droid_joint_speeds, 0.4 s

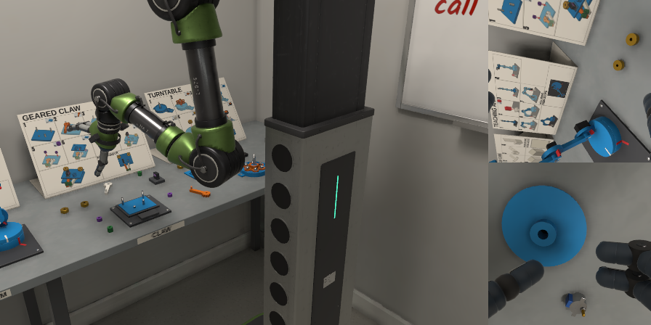R joints 34 15 81 -29 -68 -132, 486 -552 84, -2 1 -100, -21 98 2, 40, tips 0 -29 130, 12 28 131, -12 28 131. L joints 19 -16 133 1 -100 -4, 464 341 232, 80 21 -56, -54 -14 -83, 126, tips 0 75 145, 12 -74 147, -12 -74 147. Torso joints 686. Base. Camera -733 751 692, 70 -59 -39, -65 -76 -1

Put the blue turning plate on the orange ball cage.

[0.06, 0.05, -0.19, 0.02, 0.19, -0.02, 0.69, 0.000, 0.000, 0.000, 0.000, 0.000, 0.000, 0.000, 0.000, 0.000, 0.00, 0.00, 0.00, 0.00, 0.00, 0.00, 0.00, 0.000, 0.000, 0.000, 0.000, 0.000, 0.000, 0.000, 0.000, 0.000, 0.000, 0.000, 0.000, 0.000]
